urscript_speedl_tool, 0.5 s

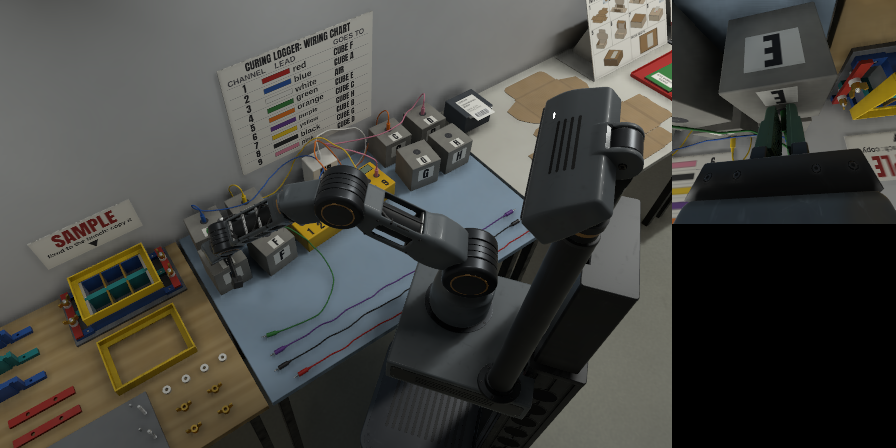R -349 1120 803, -29 86 41, -81 0 -59, 10. Base. Camera 1242, -3 78 62, 100 4 0

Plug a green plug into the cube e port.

speedl(in_tool([0.001, 0.001, 0.003, 0.00, 0.01, 0.00]), a=5)
rq_move(187)
set_base([0.000, 0.000, 0.000])
